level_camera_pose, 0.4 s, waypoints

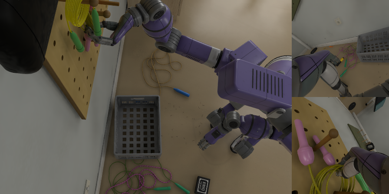R -171 811 522, -96 -28 0, -11 39 -91, 0, tips 15 40 125, 22 52 126, 2 49 124, -13 48 122. L 362 1627 349, 0 100 0, 78 0 62, 96, tips 15 12 123, 21 -106 124, 4 -106 125, -13 -107 122. Camera 2034, 1 94 34, 100 -1 0
R457703380404472500489539409000t500500500i500500500m500500500r500500500 L590907337500600500578500562096t500500500i500500500m500500500r500500500

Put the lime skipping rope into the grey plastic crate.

R466702383404471496489549414000t505539479i497478489m503491495
